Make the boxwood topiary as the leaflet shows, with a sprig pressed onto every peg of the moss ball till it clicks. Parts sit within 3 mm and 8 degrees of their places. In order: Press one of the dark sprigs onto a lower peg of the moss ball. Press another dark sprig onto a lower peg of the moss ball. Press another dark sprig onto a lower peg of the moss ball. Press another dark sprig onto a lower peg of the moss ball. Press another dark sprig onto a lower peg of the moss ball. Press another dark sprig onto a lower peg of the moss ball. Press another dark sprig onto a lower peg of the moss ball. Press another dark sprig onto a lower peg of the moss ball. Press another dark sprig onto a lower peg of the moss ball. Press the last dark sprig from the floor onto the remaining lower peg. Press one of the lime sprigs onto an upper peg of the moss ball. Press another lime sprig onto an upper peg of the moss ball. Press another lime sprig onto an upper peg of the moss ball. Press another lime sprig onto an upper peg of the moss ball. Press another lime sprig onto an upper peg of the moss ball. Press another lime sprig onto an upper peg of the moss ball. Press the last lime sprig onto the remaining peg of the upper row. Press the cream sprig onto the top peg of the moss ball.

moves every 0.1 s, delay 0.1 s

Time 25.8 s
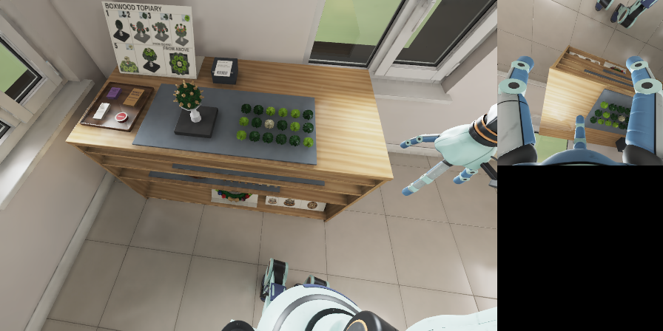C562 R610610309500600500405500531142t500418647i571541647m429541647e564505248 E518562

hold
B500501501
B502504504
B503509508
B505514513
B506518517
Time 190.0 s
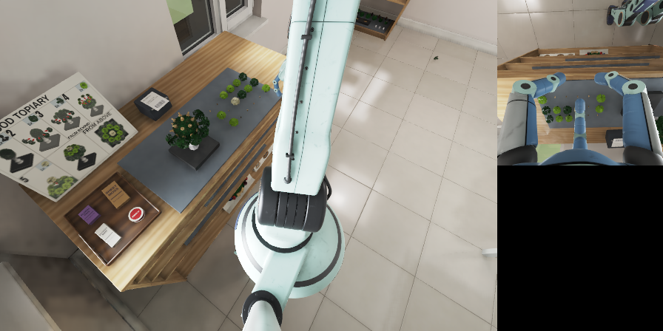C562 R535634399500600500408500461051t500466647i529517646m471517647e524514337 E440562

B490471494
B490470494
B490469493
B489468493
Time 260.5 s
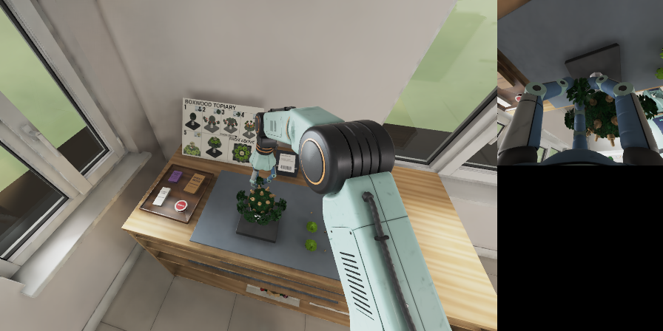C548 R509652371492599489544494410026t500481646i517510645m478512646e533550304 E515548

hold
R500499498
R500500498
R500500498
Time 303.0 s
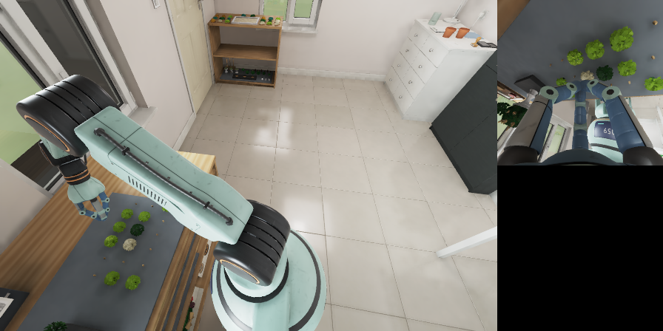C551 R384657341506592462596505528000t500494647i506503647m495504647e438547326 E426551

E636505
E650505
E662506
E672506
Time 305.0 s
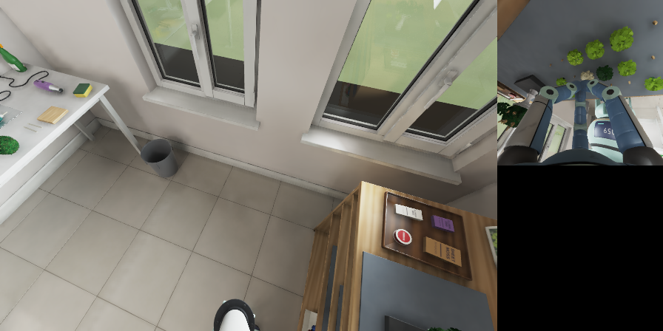C558 R597655110499592538401505486000t500494647i506503647m495504647e546545132 E614558

hold
hold
hold
hold
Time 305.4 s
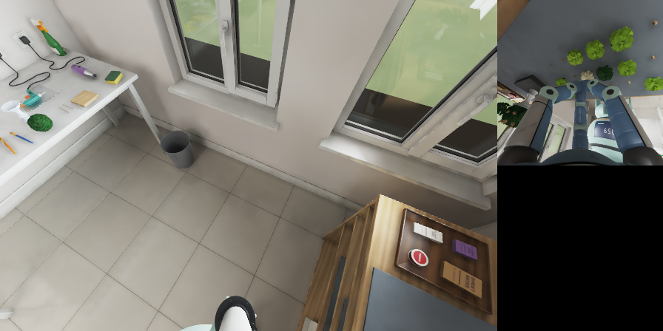C558 R589655104502592538400505492000t500494647i506503647m495504647e539545129 E618558

hold
hold
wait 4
E492500
E474499
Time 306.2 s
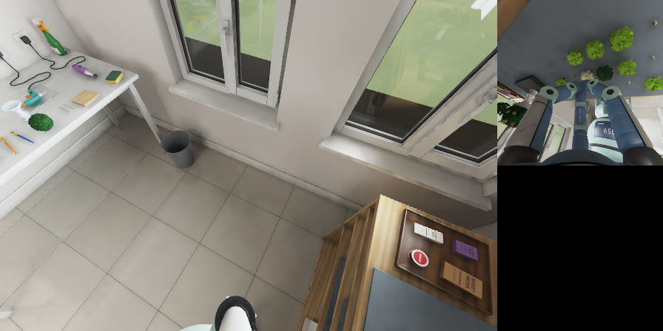C558 R590655105502592538400505492000t500494647i506503647m495504647e539545129 E618558

E450497
E423495
E398494
E374492
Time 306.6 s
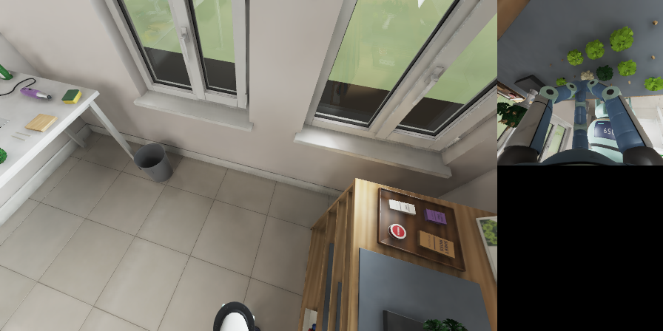C557 R622656134491592537407505464000t500494647i506503647m495504647e567545144 E602557

E354491
E339490
E330490
E325489
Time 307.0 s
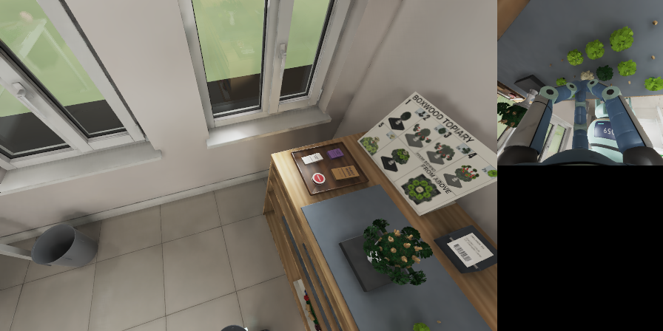C554 R657656232470592524449505414000t500494647i506503647m495504647e608546205 E563555

E326489
E331489
E340490
E355491
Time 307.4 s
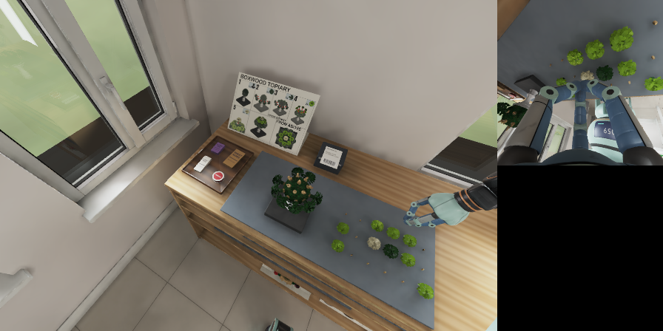C552 R616657338462592497521505402000t500494647i506503647m495504647e598547285 E521552

E374493
E398494
E425495
E454497
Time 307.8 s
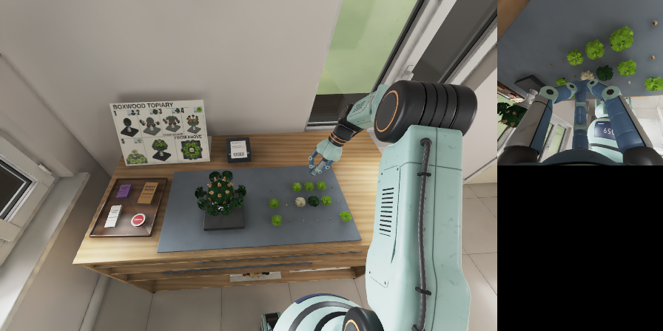C550 R552658380468592479564505423000t500494647i506503647m495504647e561547325 E493550

hold
hold
hold
hold
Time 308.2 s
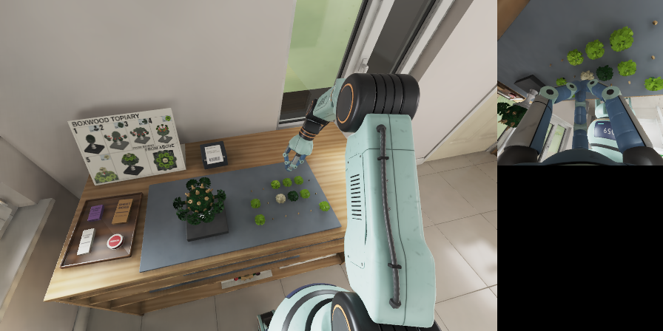C550 R540658384469592477570505429000t500494647i506503647m495504647e554548330 E488550

hold
hold
hold
hold
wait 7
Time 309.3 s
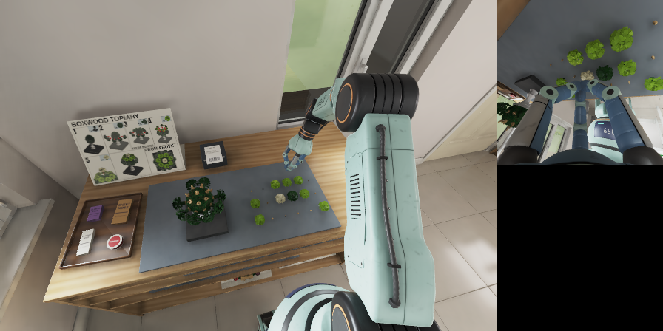C550 R540658384469592477570505429000t500494647i506503647m495504647e554548330 E488550

hold
R501500498501498499500
R502499496503496498500t500515492i482490488m519489487
R502500492505494496500t500510494i487492491m514491490
R503502489506492494500t500501497i497498496m503497496
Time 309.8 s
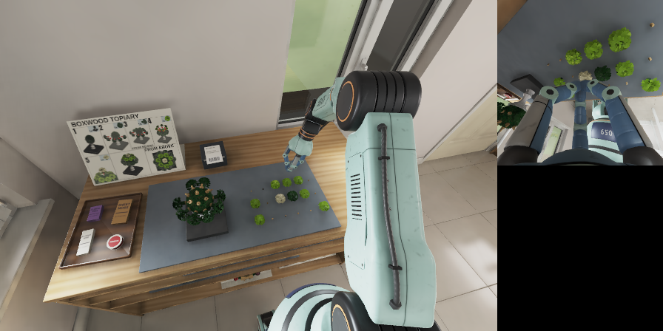C550 R541658382473594479574506433000t500494647i506504647m495504647e553545328 E488550

R504504485507490493500t500489499i508504499m491504499
R505506483508488492500t500495500i504502500m495502500
R505507482509486492500t500485501i513508501m486508501
R505509482509485492500t500494501i506504501m493504501
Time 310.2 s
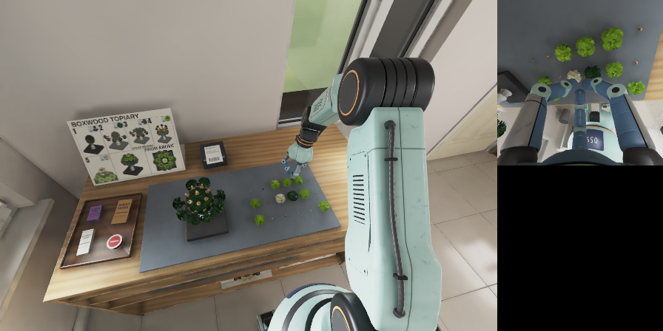C550 R544660376487598487585504448013t500485647i512507646m488507647e549537322 E488550

R506512483509485493500t500484500i515509500m486509500
R506514484508486494500t500487500i513507500m488507500
R505516486506488495500i510506500
R503517489505491496500
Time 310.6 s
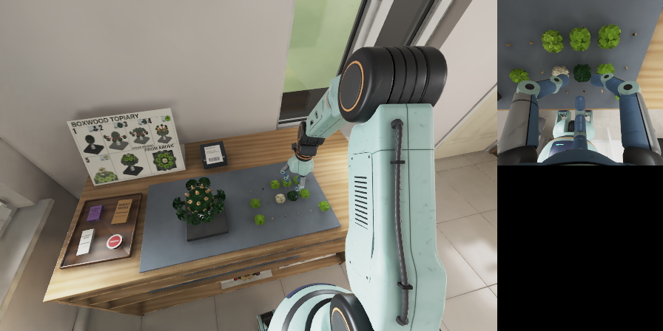C550 R546666369497600497594502466046t500469647i527515646m474515647e547534319 E488550

R501516494503494498500
R500512498
R501507499
hold
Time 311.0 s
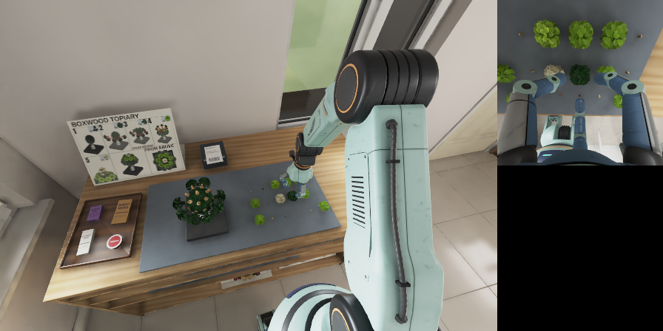C550 R547672367499600500596501472049t500467647i528516647m472516647e547535321 E488550

hold
hold
hold
R498507500500500499500
R497514499
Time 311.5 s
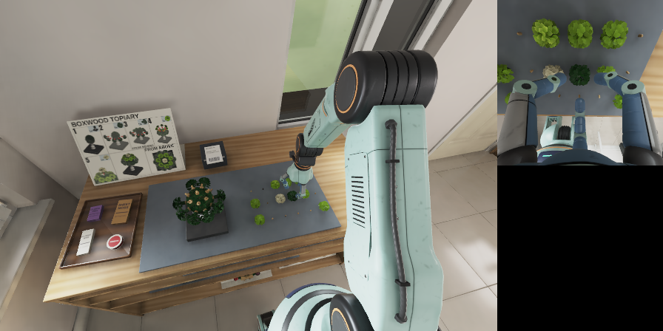C550 R547673367500600500596500472049t500467647i528516647m472516647e546536322 E488550

R498518499
R500518500
R500517500
R500515500
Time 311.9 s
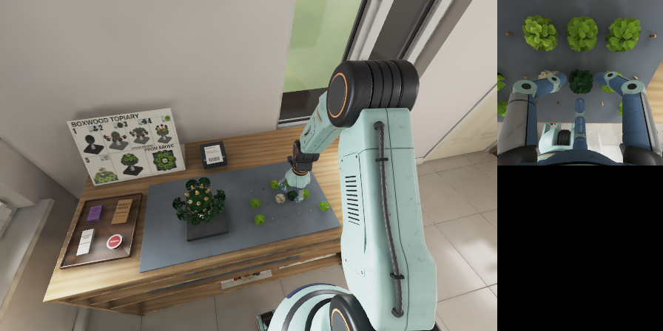C550 R546680367500600500596500471049t500467647i528516647m472516647e546542326 E488550

R500510500
R500506500
R500503499
hold
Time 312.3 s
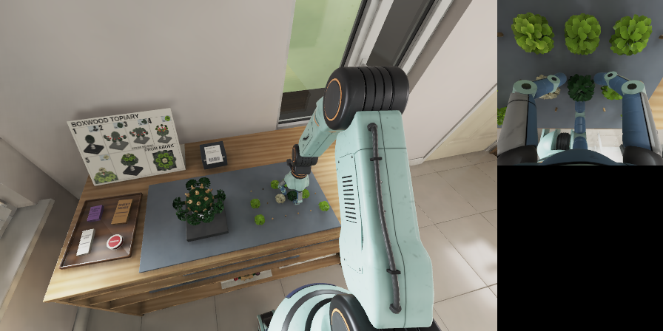C550 R546684367500600500596500471049t500467647i528516647m472516647e546544327 E488550

hold
Rt500506500i496498500m505497500
hold
Rt500506500i496498500m505497500
Rt500506500i496497500m505497500
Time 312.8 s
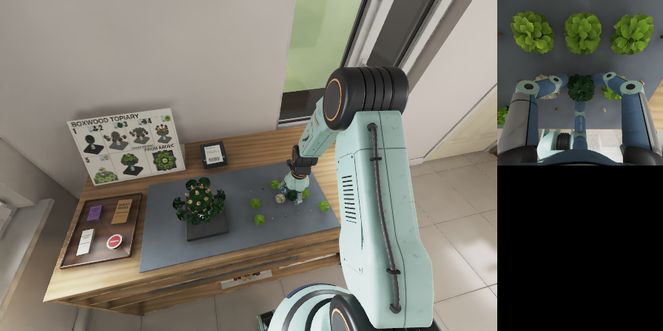C550 R546684367500600500596500471041t500473647i525515647m475514647e546544327 E488550

Rt500506500i496497500m501500500
Rt500501500i499500500m502499500
Rt500503498i495497498m507496497
Rt500504497i494496497m509495496
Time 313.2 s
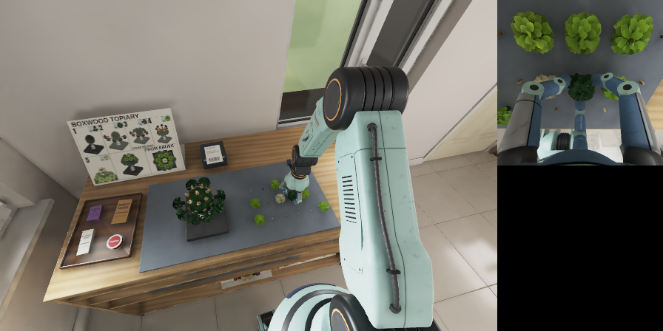C550 R546684367500600500596500471037t500475647i524514647m476514647e546544327 E488550

Rt500505498m508496497
Ri494497498
Rm506496498
hold
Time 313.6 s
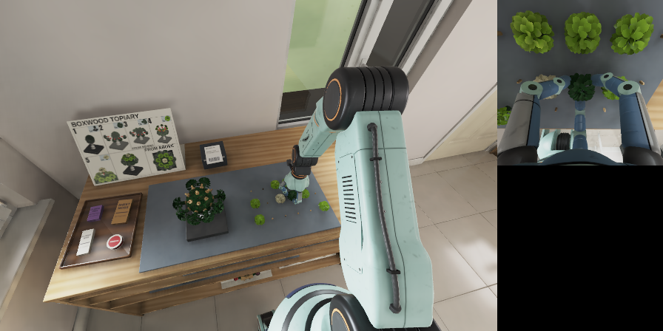C550 R546684367500600500596500471036t500476646i524513646m477513647e546544327 E488550

hold
hold
hold
hold
R500498501t500505498i492496497m509496497
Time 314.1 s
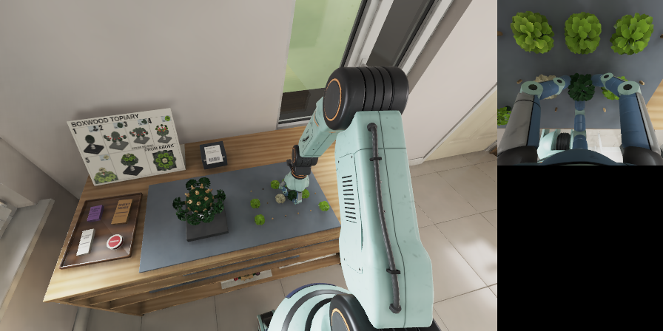C550 R546684367500600500596500471036t500476646i524514646m477513647e546544327 E488550

R500496500t500506498
R500492500
R500489500i491496497m510495496
R500485500i492496497m509495497
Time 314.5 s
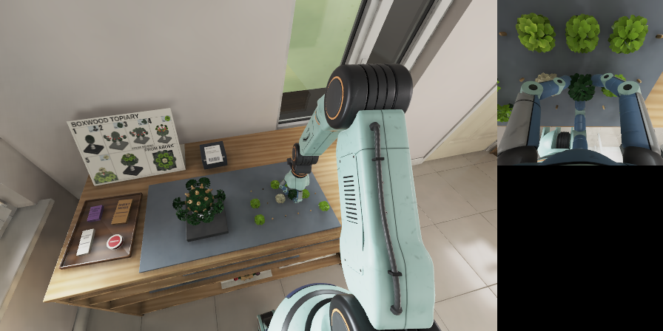C550 R546681367500600500596500471035t500476646i523514646m477513647e546541326 E488550

R500482500
R500482500
R499484500
R495481500498501501500
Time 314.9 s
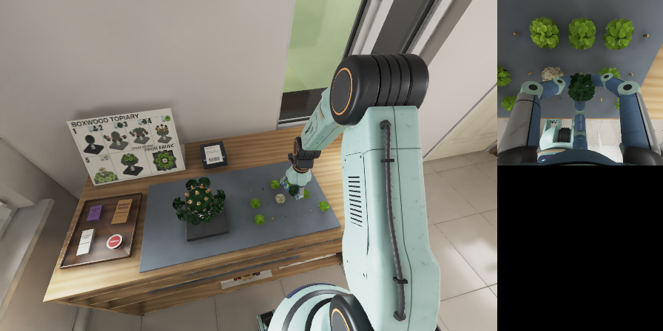C550 R546673367500600500596500471035t500476646i523514646m477513647e546536322 E488550

R489477501496502503500
R481476501492504505500
R473476502489506508500
R469480502488506510500t500507497i490495496m511495495
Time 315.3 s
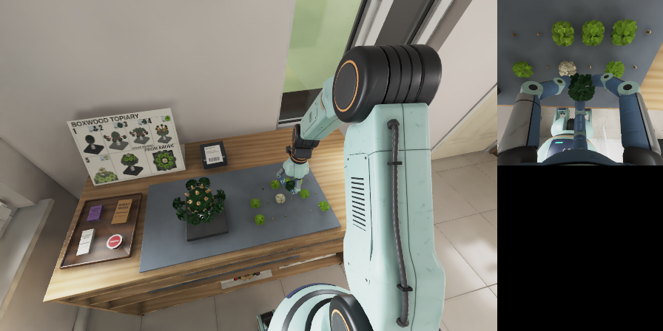C550 R538663367493599490594504466035t500476646i523514646m477513647e545533319 E488550

R469484502487506511500t500508497i489495496m512494495
R471488502487505512500i488494496m513494495
R472490502488505513500i488494495
R473493502488504513500
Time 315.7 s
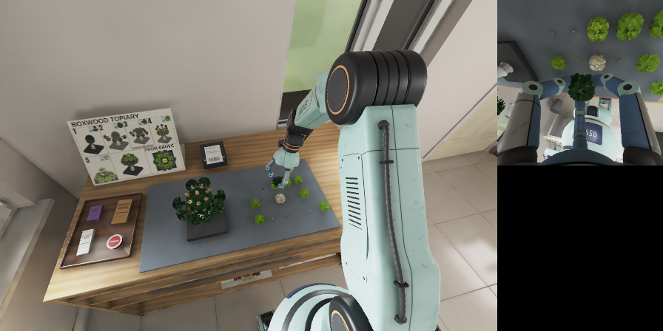C550 R525656367475593474590512457035t500477646i523514646m478513647e543537322 E488550

R473494502488504513500
R474495501488503513500
R475495501488503514500
R476496501488502514500
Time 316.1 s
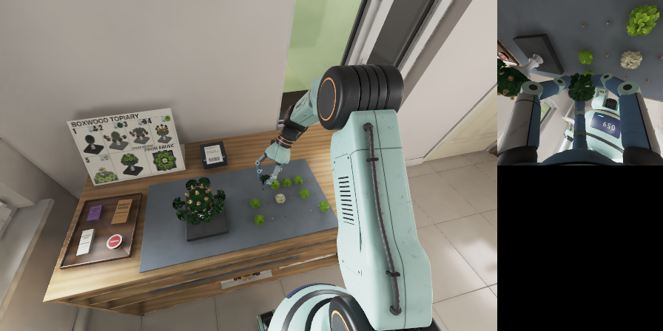C550 R513653367457581460585520451034t500477646i523513646m478512647e543545328 E488550

R476497500488501514500
R476498500489501514500
R476499501489501515500
R476499500489500515500
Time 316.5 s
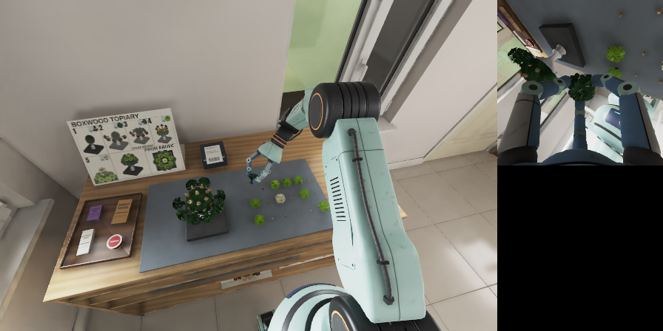C550 R502652367442563448579528446034t500477646i523513646m477512647e542556334 E488550

R476500500490499515500
R476501499490498515500
R475501499490498515500
R475501499491498515500
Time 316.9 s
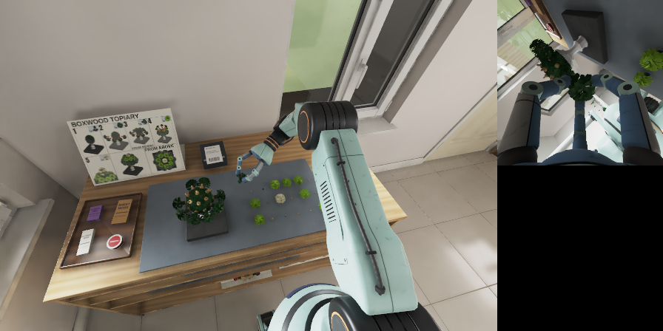C550 R491651367432540438574536443034t500477646i523513646m477512647e539570339 E488550

R475501499492497515500i488495495m513496495
R475502498493495516500
R475503497494495516500
R478504495495495513500
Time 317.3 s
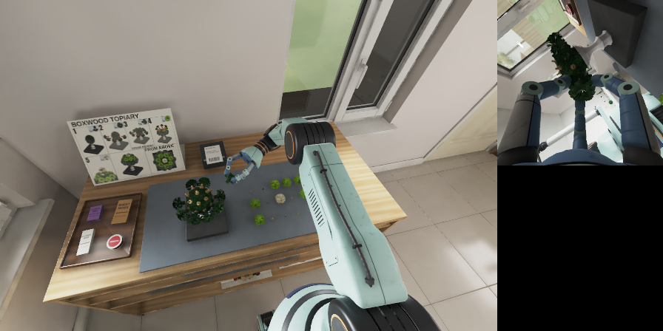C550 R480651366431518430568546444034t500477646i523514646m478513647e534587341 E488550

R481505493496496511500
R485504492497497508500t500505498i489496496m511496496
R489504493498497505500t500504499i491497497m510497497
R494502496
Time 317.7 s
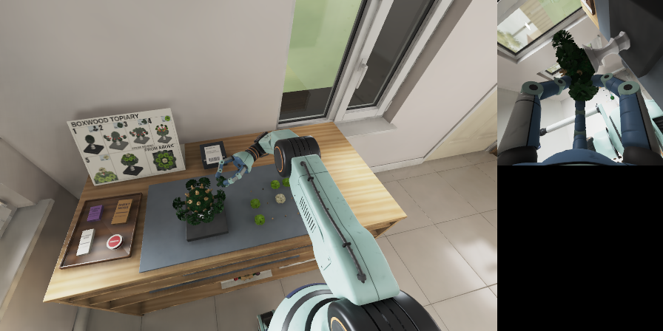C550 R473652363434506426566552446035t500477646i523514646m478513647e529596341 E488550

R498501498
hold
hold
hold
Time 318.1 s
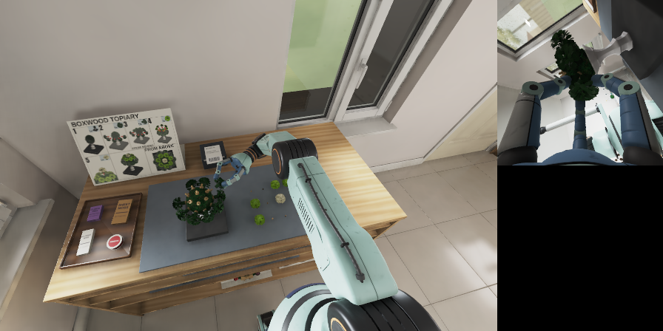C550 R473652362434506425566552446035t500477646i523514646m478513647e529597341 E488550

hold
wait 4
R499499499499500501500
R497498498499500502500
R496498498
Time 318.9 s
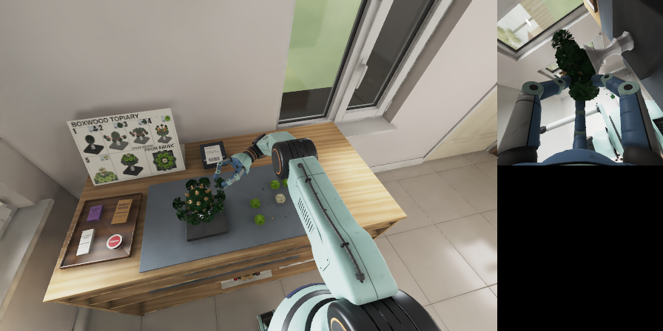C550 R472652362434504425565553445035t500477646i523514646m478513647e528597341 E488550

R497499497
R498500497
R498500497
R497501497
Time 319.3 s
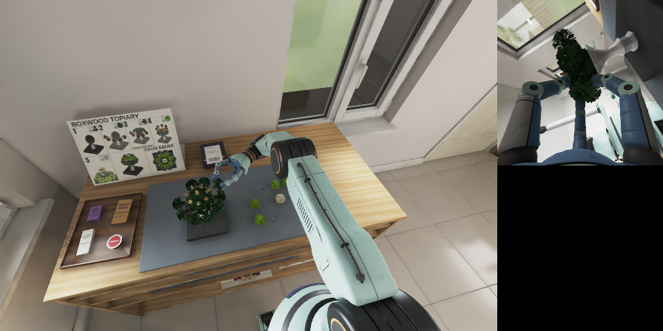C550 R471652361434504425565553445035t500477646i523514646m478513647e528595341 E488550

R497501497
R498500498
R499500499
R499500499
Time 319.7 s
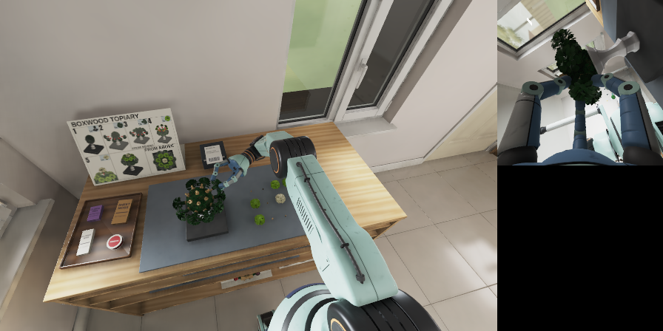C550 R470652360434504425565553445035t500477646i523514646m478513647e527595341 E488550

R498500499t500503498i490497496
R498500499
R499500498
R499500498
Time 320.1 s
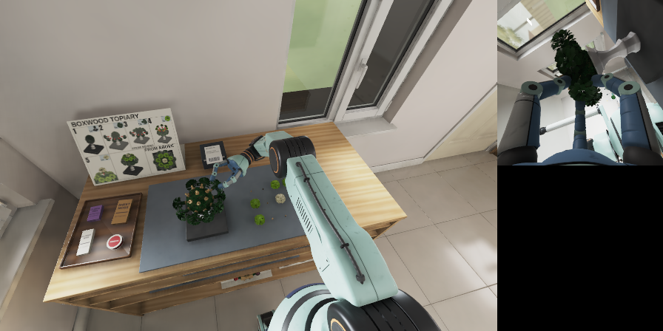C550 R469652359434504425565553445035t500477646i523514646m478513647e527594340 E488550

hold
R499500499
R499500498
R498500498
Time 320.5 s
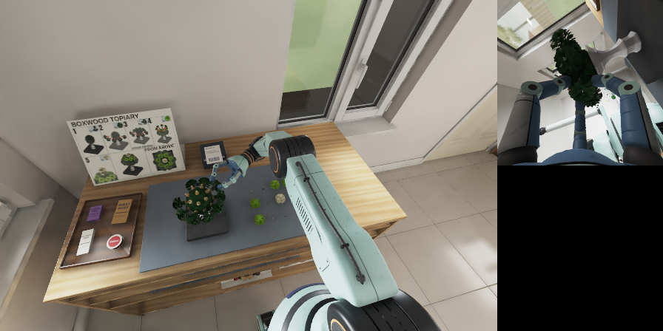C550 R469652358434504425565553445035t500477646i523514646m478513647e526594340 E488550

R498500499
R499500499
R499500499
R498500499t500503500i490496497m511497496
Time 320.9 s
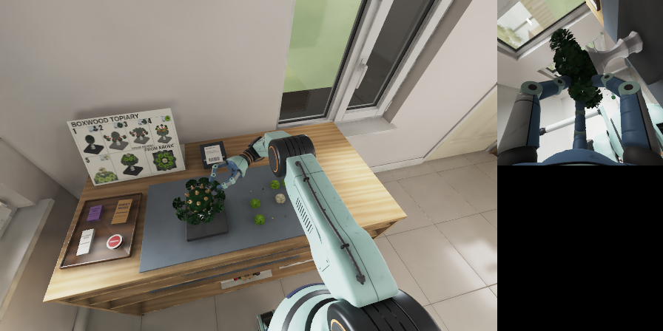C550 R468652358434504425565553445035t500477646i523514646m478513647e526593340 E488550

R498500498
hold
R499501498t500504498i488496496m512496495
R498501498t500505498i487495496m513496495
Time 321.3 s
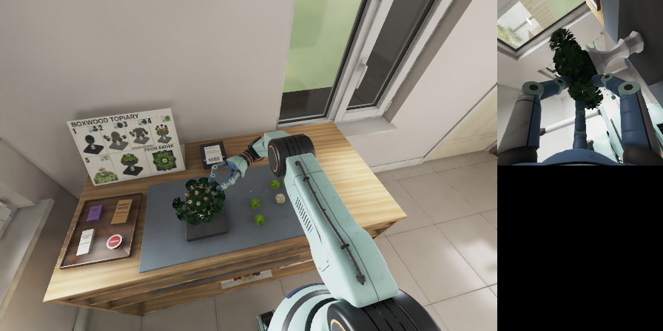C550 R468652357434504425565553445035t500477646i523514646m478513647e526593340 E488550

Rt500506497i486495495m514495494
R498500498t500506498i487495496m514496495
R497500497i488495496
hold
R500500500
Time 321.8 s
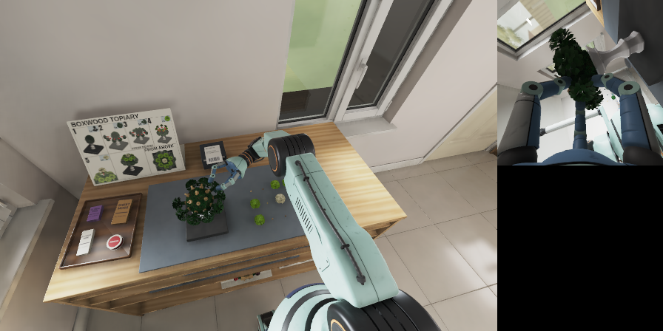C550 R468652357434504425565553445034t500478646i523514646m478513646e525592340 E488550

hold
hold
hold
R499500499
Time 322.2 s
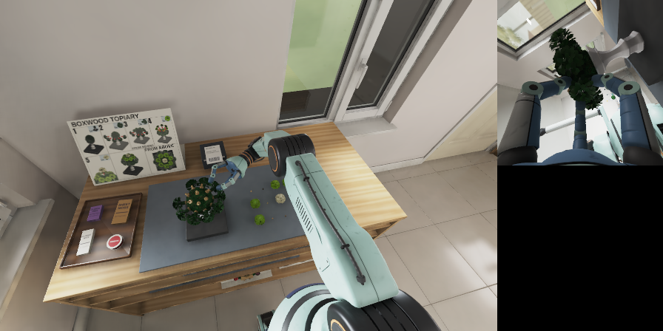C550 R468652357434504425565553445034t500478646i523514646m478513646e526593340 E488550

hold
hold
Rt500503499i491497497m509497497
Rt500501500i498499500m502499500
Rt500498500i501501500m499501500
Rt500496500i503502500m497502500
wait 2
R501500501t500497500i499499500
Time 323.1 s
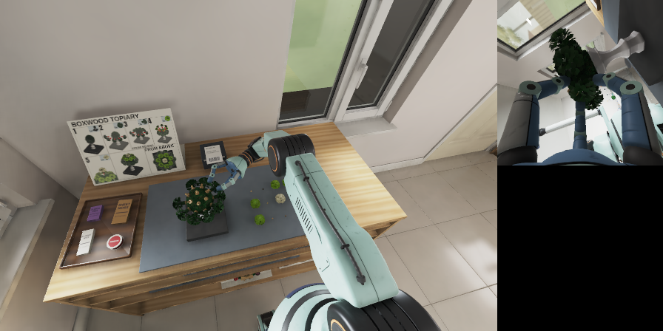C550 R468652357434504425565553445042t500474646i526516646m475515647e526592340 E488550

R502498504
R504497506
R506498507
R508499509501500500500t500498500i500499500m499500500
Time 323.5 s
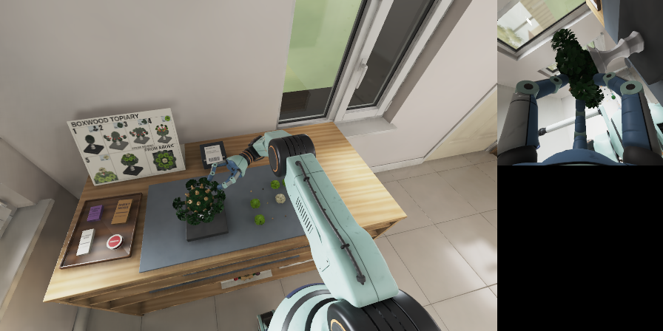C550 R469651359434504425565553445044t500471646i527516647m475515647e527594341 E488550

R509499510502501499500i499500500
R509498510502503498500m499500500
R510493509503505496500i500501500
R513487508503506494500t500499500i501500500m499501500
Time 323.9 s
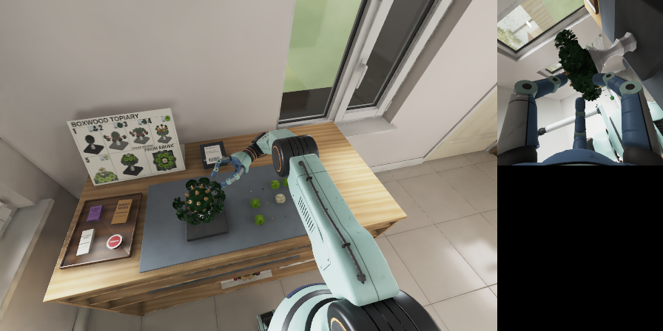C550 R473651363432507427564553445045t500469646i526516647m474515647e530591341 E488550

R522483507502508491500
R532482504501510488500i501500500m499501500
R539482501501510486500m499500500
R542484498501510485500t500499501i501501500m499500500
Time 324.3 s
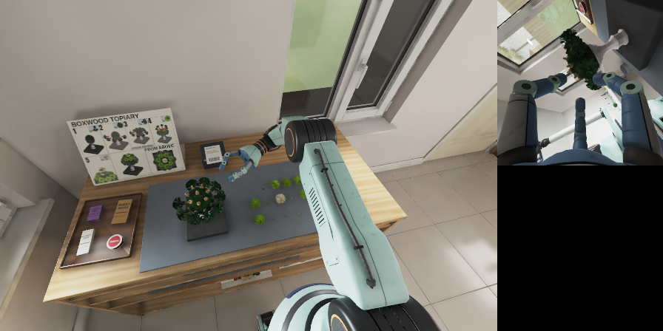C550 R483644366425520437564545437047t500468646i527516647m473516647e539571339 E488550

R545485496501510485500
R548486495501510485500t500499500
R548488494501510485500
R549489494501510485500i501500500m499500500
